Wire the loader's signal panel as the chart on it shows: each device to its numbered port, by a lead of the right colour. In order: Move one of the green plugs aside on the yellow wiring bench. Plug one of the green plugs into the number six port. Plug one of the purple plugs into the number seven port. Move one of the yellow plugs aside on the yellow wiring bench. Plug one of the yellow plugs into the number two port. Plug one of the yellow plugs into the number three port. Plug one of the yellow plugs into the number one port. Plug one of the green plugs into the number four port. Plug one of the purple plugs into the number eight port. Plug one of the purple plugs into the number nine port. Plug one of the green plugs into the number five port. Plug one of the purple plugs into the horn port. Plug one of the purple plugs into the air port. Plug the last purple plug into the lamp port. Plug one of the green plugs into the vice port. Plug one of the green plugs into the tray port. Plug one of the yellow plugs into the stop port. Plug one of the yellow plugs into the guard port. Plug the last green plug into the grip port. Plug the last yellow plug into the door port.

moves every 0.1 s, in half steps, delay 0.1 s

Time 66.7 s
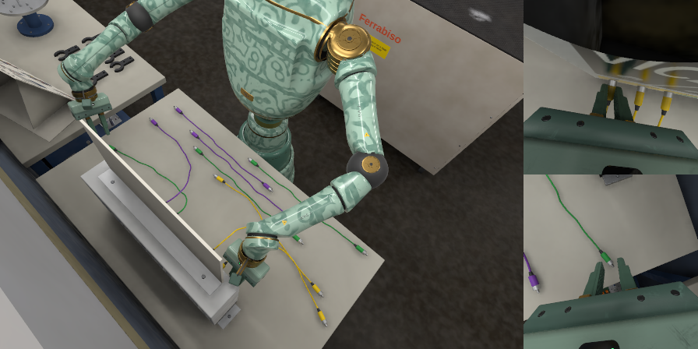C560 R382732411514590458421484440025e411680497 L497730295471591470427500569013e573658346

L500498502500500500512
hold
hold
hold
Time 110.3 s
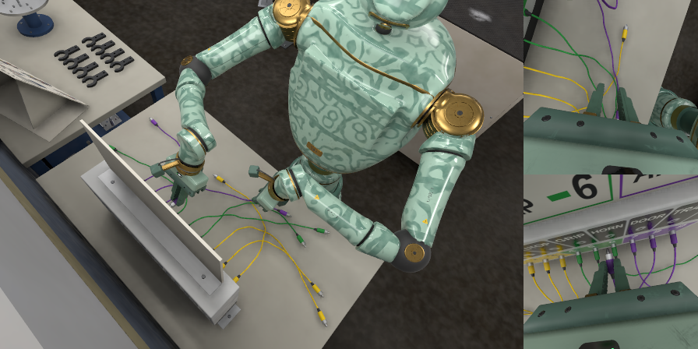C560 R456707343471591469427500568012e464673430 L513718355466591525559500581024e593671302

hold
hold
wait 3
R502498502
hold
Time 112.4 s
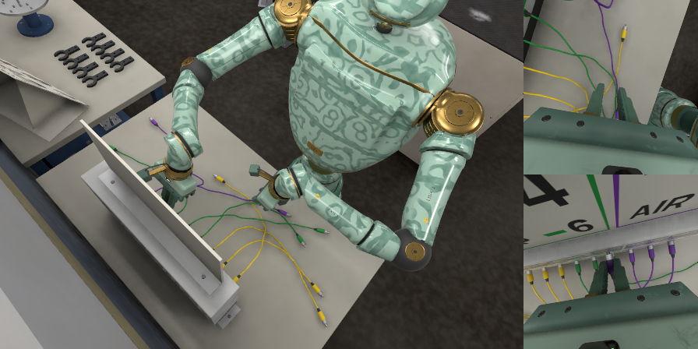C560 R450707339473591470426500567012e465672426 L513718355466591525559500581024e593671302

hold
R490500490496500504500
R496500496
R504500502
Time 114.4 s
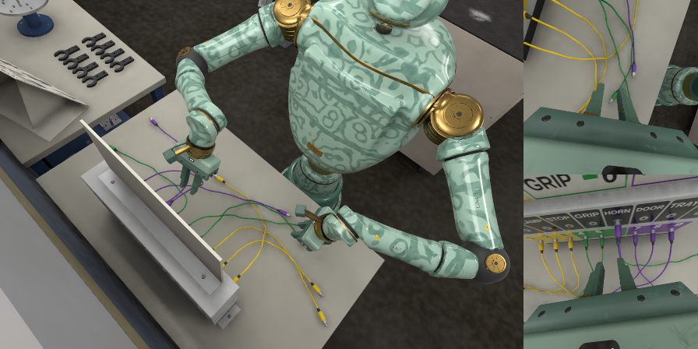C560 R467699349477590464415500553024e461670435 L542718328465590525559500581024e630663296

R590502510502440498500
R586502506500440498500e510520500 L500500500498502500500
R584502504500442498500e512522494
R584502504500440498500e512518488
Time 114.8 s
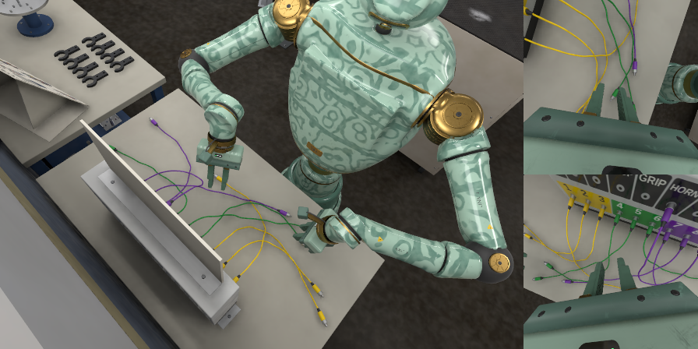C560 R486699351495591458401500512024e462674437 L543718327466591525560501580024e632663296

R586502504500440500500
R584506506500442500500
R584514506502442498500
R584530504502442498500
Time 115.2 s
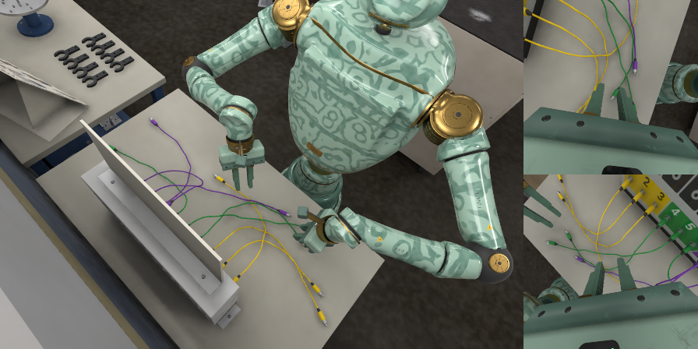C560 R504701352514591460406500467024e465677434 L542718327466591525560501580024e631663296

R582546504500442500500e536544480
R584560506500442500500e544552482
R582564506500444500500e546548484
R576568506500448500500e548544484
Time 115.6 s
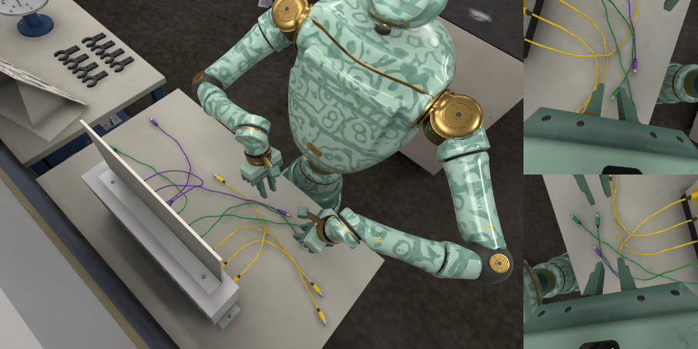C560 R522712353529591471429500430024e472685429 L542718327466591525560501580024e631663296

R564568504500454500500
R542568504500470500500
R522566502500486498500
R508562502498494500500
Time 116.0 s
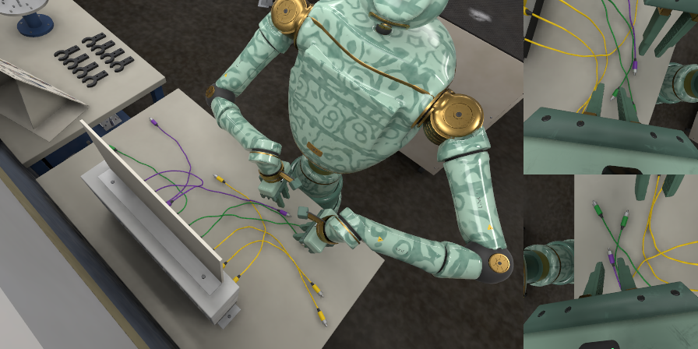C560 R534727354537591481452501412024e482694427 L543718327466591525560501580024e631663296

R502554502
R500538502
R500522500
Re508508504
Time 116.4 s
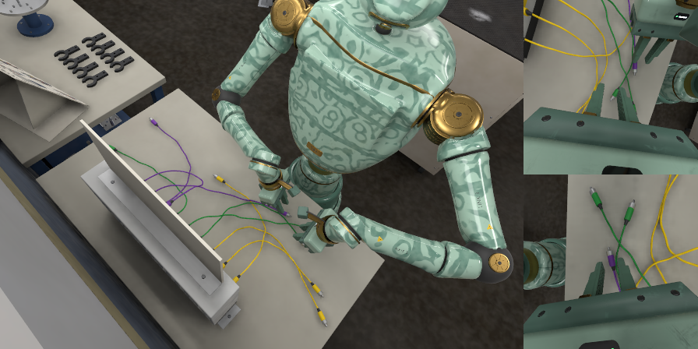C560 R535738354537591480454500411024e486699430 L542718328466591525560501580024e631663296

hold
hold
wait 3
R498500500
hold
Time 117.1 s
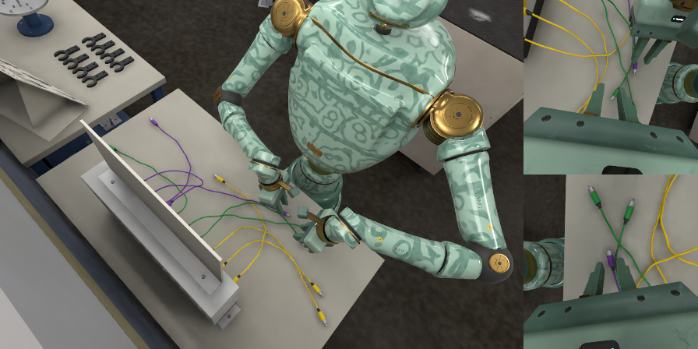C560 R535738354537591480453500412024e487700431 L542718327466591525560501580024e631663296

hold
hold
R502502500500500500495
R504508500
R508518500500498498500
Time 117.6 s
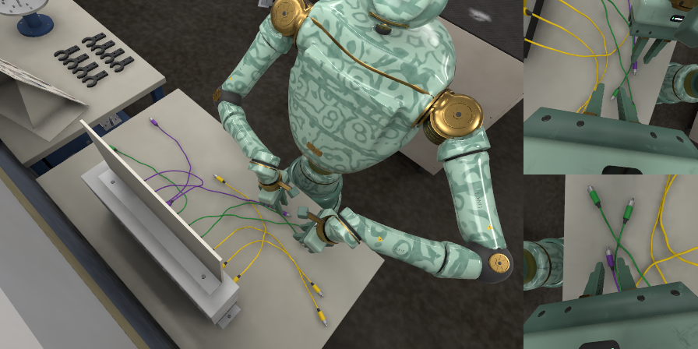C560 R535739354537591480453500412019e487700431 L542718327466591525560501580024e631663296

R510526498500496498500
R508528498
R504526500
R502520500500500500500
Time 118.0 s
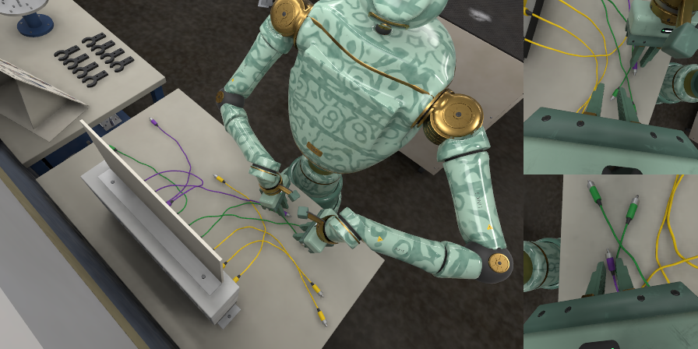C560 R536744353538591481455500411019e490702431 L543718327466591525560501580024e631663296

R502512500500500500481
hold
R500500502
hold
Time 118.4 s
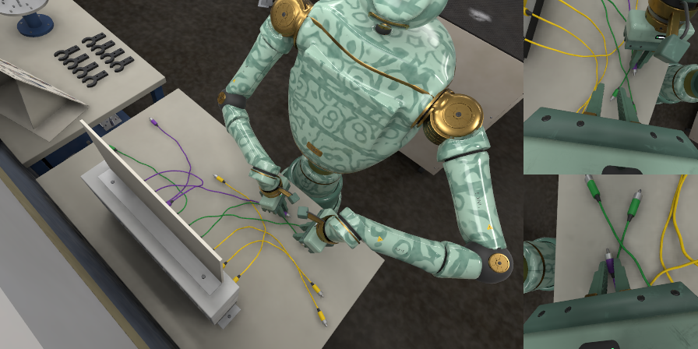C560 R536747353538591481455500411013e491703431 L542718327466591525560501580024e631663296

R500498502
R500488500
R500474500
R498456500
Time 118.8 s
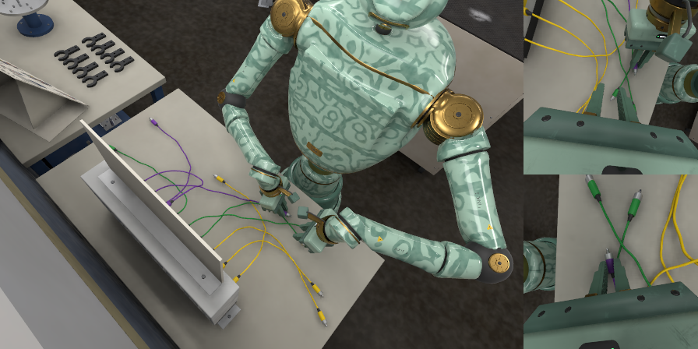C560 R536746354538591481455500411013e490702431 L542718328466591525560501580024e631663296

R496448504500504500500
R490460512502514500500
R480480520502524500500
R466492530500534500500e488506552
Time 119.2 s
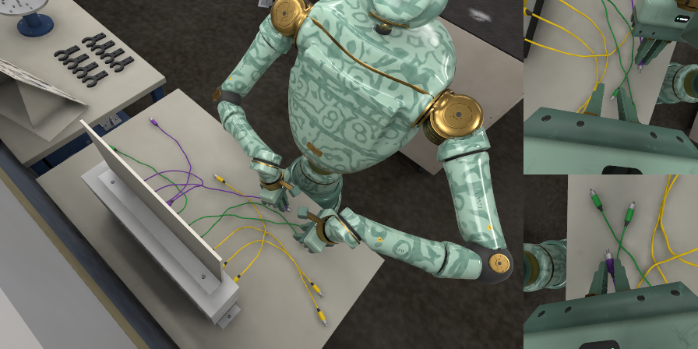C560 R535737355537591479450500413013e486699431 L542718327466591525560501580024e631663296

R454498540500542500500e488508568
R444500550502546502500e484500576
R438500554504546504500
R434500554506546504500
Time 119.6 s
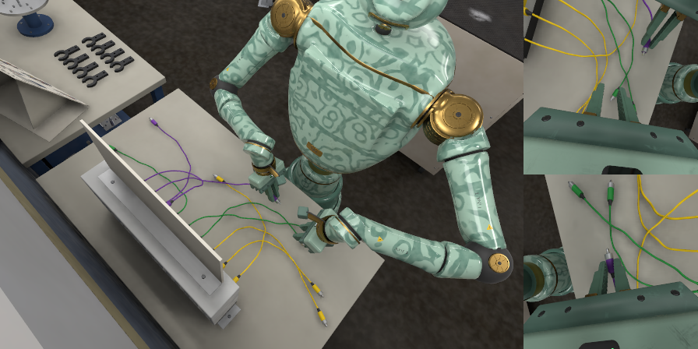C560 R526736363529591470427501432013e483700445 L542718328466591525560501580024e631663296

R434500554508546504500
R432502554510546504500
R432502552510546506500
R432500552512544504500
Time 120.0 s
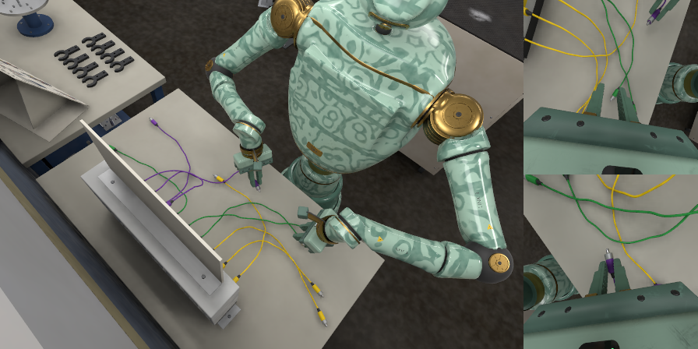C560 R511736375515593467408501461013e478696460 L542718328466591525560501580024e631663296

R432498554512544502500
R432492554512546502500
R434482554510546502500e484466544
R434464554508546500500e480456544
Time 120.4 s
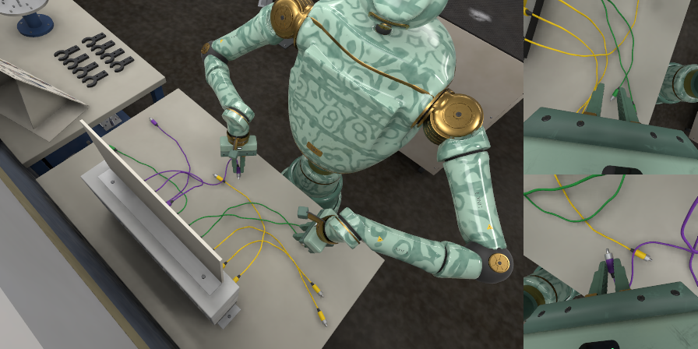C560 R496735386502596472400501495013e474689470 L542718328466591525560501580024e631663296

R434446554506546500500
R430428552504544500500
R426414546504544500500
R420410532502546500500
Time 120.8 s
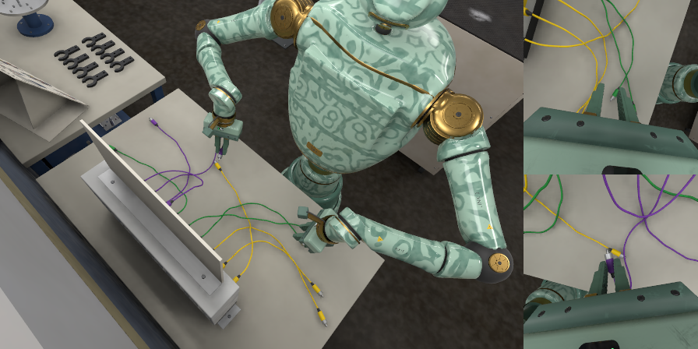C560 R481724398493597477405500530013e469677481 L542718328466591525560501580024e631663296

R416418516500544500500
R416432496498540500500
R418448478496536502500
R428470460496522506500
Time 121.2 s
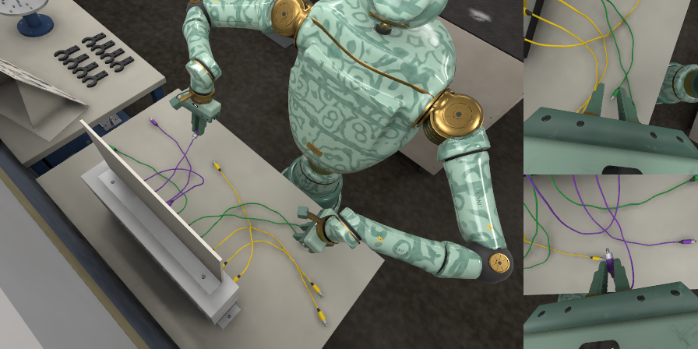C560 R463706402487597480420501559013e463663484 L543718328466591525560501580024e631663296

R438484450494510508500
R446494446492504508500e494530452
R448498446492500510500e498532452
R448500444492500510500e500530454
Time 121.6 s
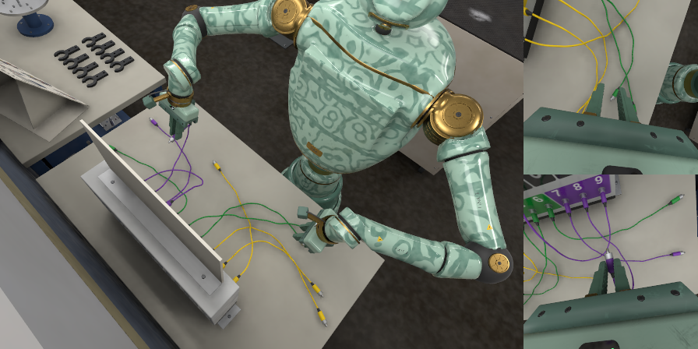C560 R449701392481596478427501568013e461666474 L542718327466591525560501580024e631663296

R448500442490500510500
R450504442490500510500
R452508444492498508500
R456516450494498508500
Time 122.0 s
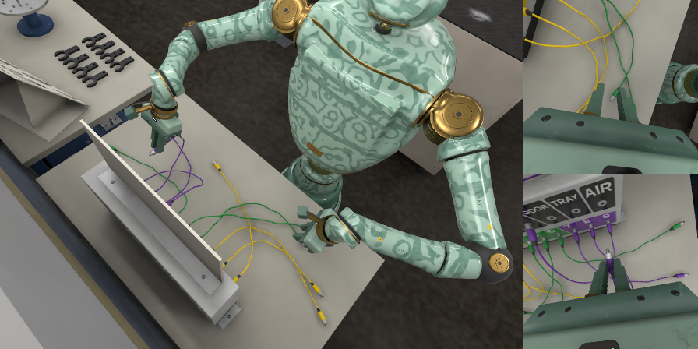C560 R437702379475593472427501569013e461672463 L542718327466591525560501580024e631663296

R462524458
R472526468496500504500
R482520478
R492512490498498504500
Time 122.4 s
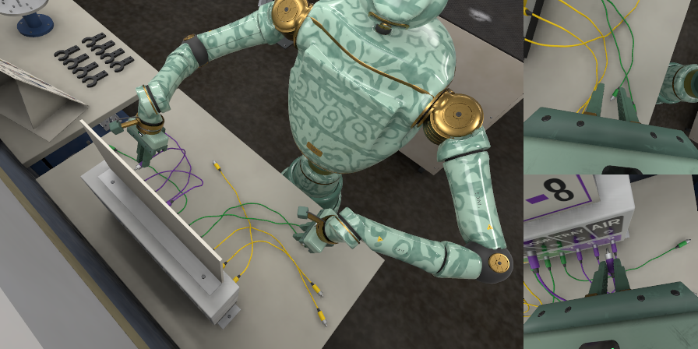C560 R428706370473591470427501569013e462675454 L542718327466591525560501580024e631663296

hold
hold
hold
R500500500
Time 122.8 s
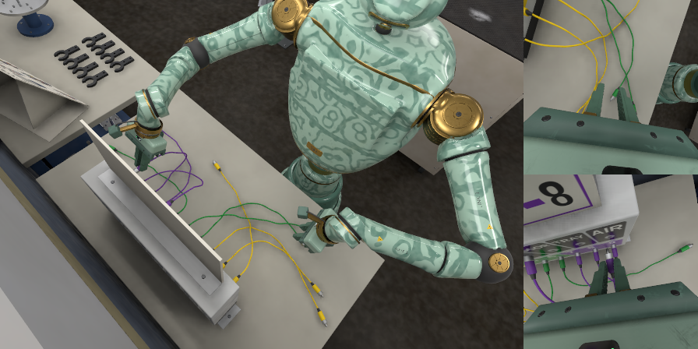C560 R427708369471590469427500568013e462676453 L542718327466591525560501580024e631663296

hold
R500498500
R496496500
R490494498500502500500
R484492496
R482492494
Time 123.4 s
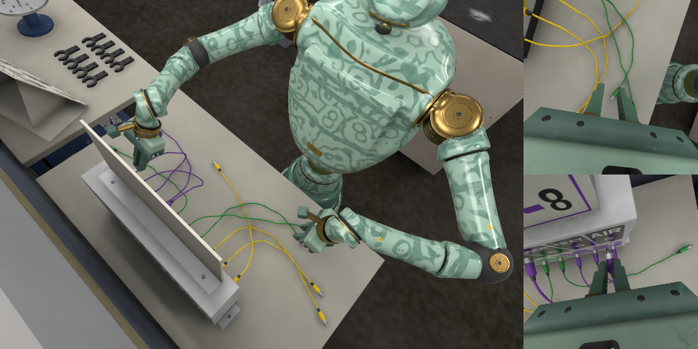C560 R426707369471590469427500568013e462676453 L542718328466591525560501580024e631663296

R486494492498500502500
R488498490
R486500486
R484500482
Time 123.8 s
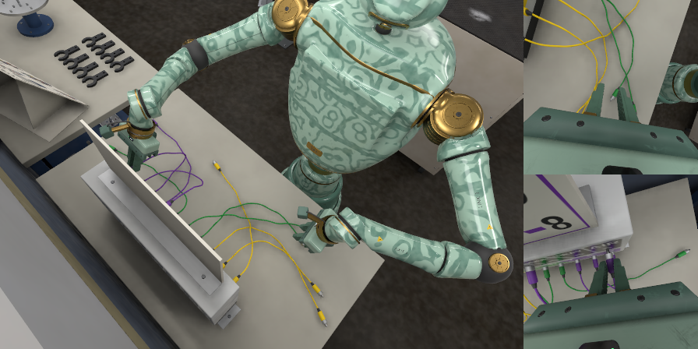C560 R423706367471590468427500569013e462675450 L542718328466591525560501580024e631663296

R482500482
R482500482
hold
R490498490
